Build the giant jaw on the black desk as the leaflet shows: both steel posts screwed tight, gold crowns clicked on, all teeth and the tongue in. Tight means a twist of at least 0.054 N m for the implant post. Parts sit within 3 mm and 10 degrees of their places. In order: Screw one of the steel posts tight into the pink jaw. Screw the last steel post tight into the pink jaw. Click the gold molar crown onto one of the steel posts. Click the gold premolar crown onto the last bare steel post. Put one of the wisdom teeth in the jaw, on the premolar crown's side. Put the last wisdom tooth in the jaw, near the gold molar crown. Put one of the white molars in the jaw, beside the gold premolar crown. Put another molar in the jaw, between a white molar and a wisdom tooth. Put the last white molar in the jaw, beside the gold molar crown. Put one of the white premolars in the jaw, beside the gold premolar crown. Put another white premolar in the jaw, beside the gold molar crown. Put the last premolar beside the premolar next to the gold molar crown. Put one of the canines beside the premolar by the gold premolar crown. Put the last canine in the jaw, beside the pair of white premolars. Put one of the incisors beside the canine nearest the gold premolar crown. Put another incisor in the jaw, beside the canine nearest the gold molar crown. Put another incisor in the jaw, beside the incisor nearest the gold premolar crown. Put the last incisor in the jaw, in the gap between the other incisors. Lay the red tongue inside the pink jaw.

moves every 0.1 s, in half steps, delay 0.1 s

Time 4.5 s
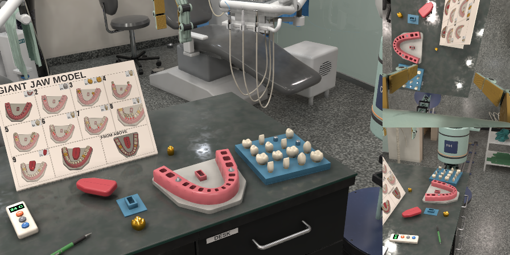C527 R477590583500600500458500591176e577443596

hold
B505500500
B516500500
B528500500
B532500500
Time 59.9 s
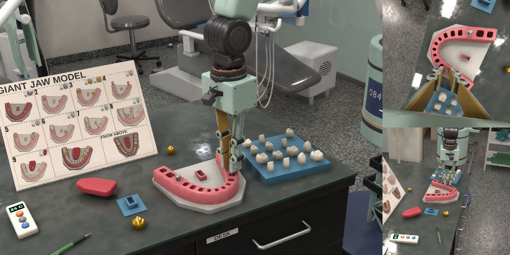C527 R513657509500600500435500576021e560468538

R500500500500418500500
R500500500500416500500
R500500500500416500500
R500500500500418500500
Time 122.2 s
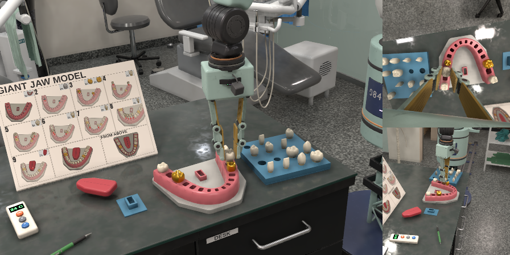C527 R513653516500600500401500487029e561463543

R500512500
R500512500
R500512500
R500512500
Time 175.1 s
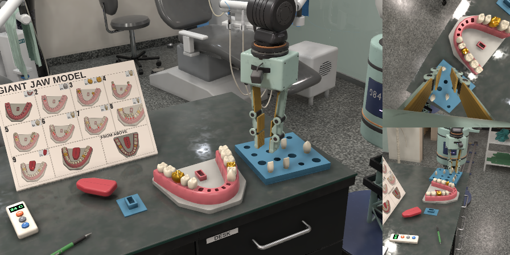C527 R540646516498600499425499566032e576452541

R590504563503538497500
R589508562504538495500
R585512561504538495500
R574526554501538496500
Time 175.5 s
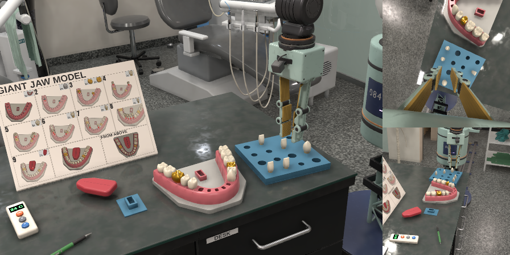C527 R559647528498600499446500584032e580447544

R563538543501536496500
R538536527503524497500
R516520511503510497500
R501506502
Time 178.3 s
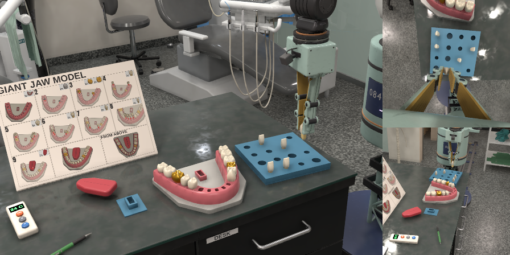C527 R567645535500600500476500597019e582445545

R409482439500524500500
R405492438500524500500
R405498440499522504500
R405502440499522504500
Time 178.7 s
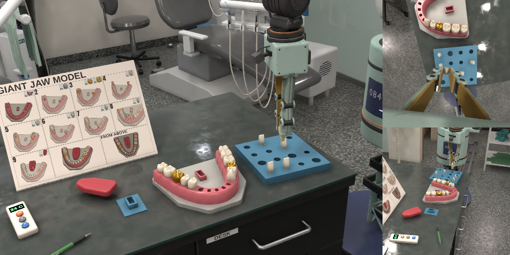C527 R548641523502600501493499600019e582445546

R407500439499524504500
R407502439497524503500
R407502439496524505500
R407502441496522505500
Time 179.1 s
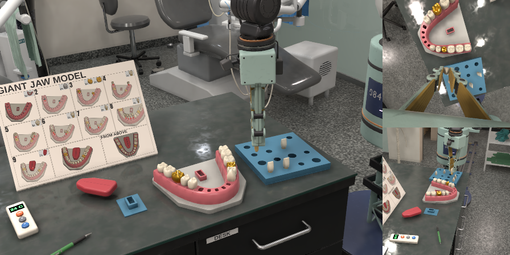C527 R529641510502600501509499600019e575452542

R407502439499522504500
R407504441499524504500
R407506441499524504500
R408510441496524505500
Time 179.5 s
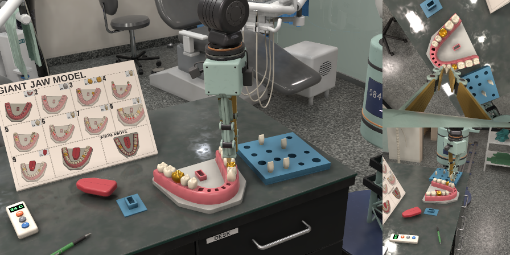C527 R510641498502600502526498597019e568461537

R420522446496522505500
R433534456496520505500
R459544474496514505500
R484546491
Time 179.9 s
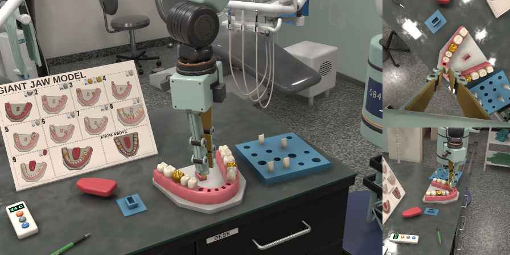C527 R494646488502600501540498592019e559473532

R500534500
R503516503
hold
R500502500
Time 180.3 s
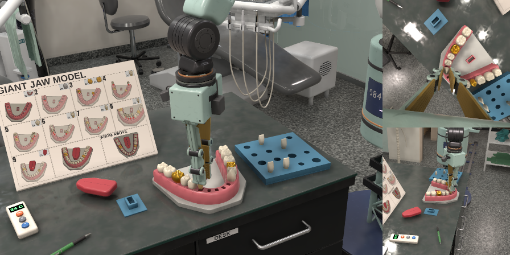C527 R494651487500600500541500591019e557477530

hold
hold
hold
R500502500
R498506499
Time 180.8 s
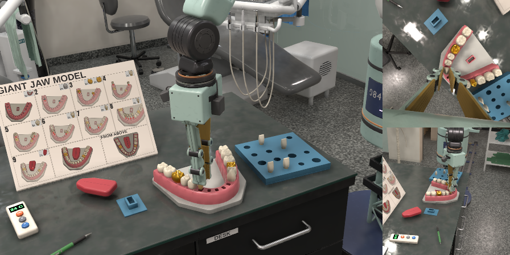C527 R494652487500600500541500591019e557477530

R498510499
R500512500
R500512500
R500512500
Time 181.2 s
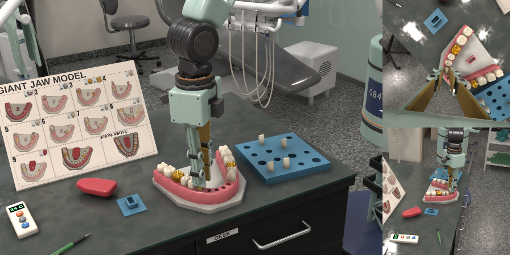C527 R493653487500600500541500591019e556478530

R500512500
R500512500
R500512500
R500512500
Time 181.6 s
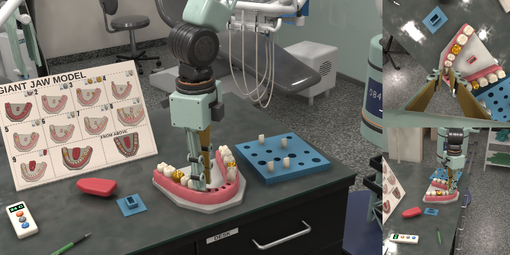C527 R494656487500600500541500591019e555480529

R500510500
hold
hold
R500502500500500500514
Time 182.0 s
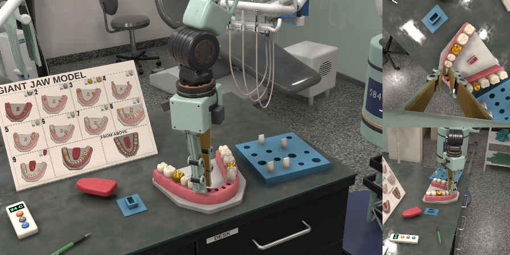C527 R494657487500600500541500591019e555481529

R498502499500500500509
hold
R500502500
R500488500
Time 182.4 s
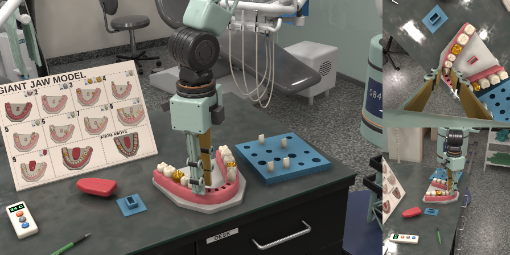C527 R493658487500600500541500591033e555481529

R500456500
R512434508500494500500
R547444526500478500500
R577472544501464498500
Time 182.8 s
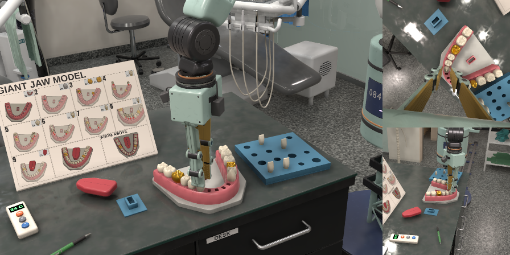C527 R494650488499600500540501592029e558475531

R593490553502460499500
R596496556502458499500
R598500557503458497500
R598502559503458497500
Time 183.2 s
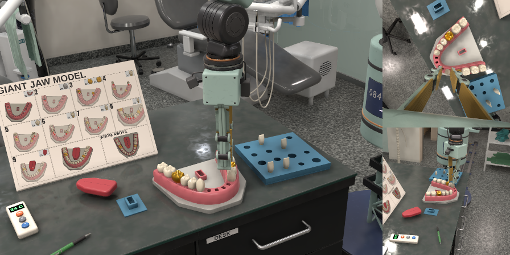C527 R511646498498600499514501599029e566463535

R596508556503458497500
R591518553503458497500
R577534544504460495500
R557538533504466495500
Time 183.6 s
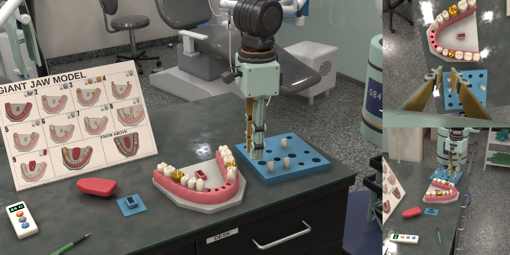C527 R531648509498600499484500599029e573456538

R529528516502480494500
R509512507501494496500
R498504499
hold
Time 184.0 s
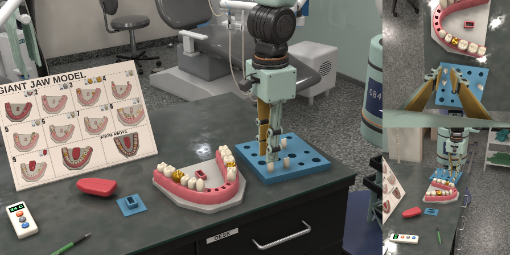C527 R539654514499600499468500595029e571458537

hold
hold
R502532501500498500500
R502558501
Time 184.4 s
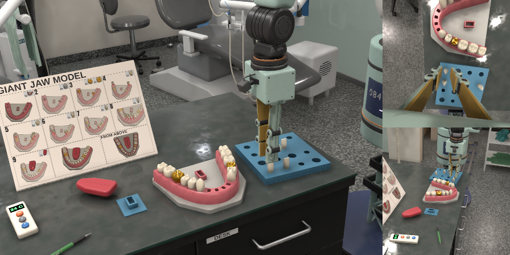C527 R538654513500600500468500595029e571458537

R500556500
R500524500
hold
hold
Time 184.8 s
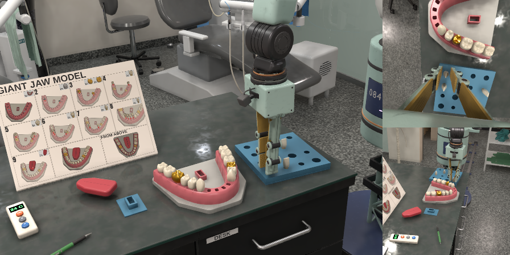C527 R539663513500600500468500595029e566465533

hold
hold
R500502500500500500471
hold
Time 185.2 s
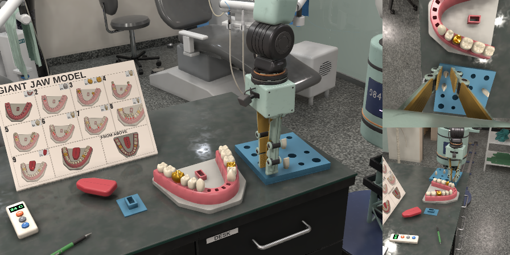C527 R539663513500600500468500595029e566465533

R500500500
hold
hold
hold
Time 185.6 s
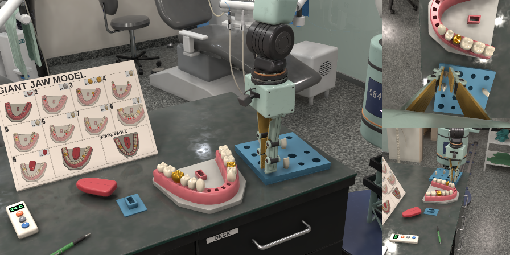C527 R539663513500600500468500595016e566465533

R500478500
R500440500
R493410494500490500500
R482406484501472498500
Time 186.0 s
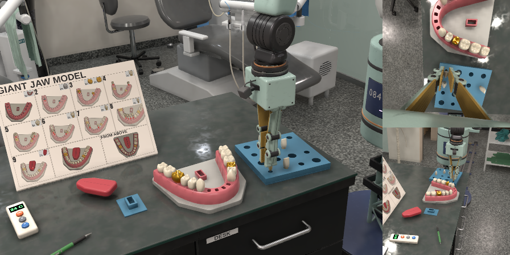C527 R539655513499600500467500594016e569461535

R457426467502460499500
R434448448502456499500
R414474435501456498500
R407492430500454500500
